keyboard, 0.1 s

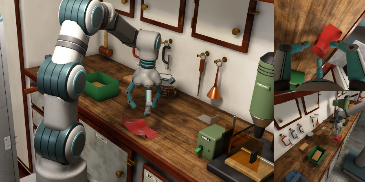R 68 665 1313, 0 100 -1, -79 -1 -61, 76, tips 0 -48 179, 41 24 179, -41 24 179. Camera 758, 2 41 91, 100 -5 0

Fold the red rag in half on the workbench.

> d2 f8 w4
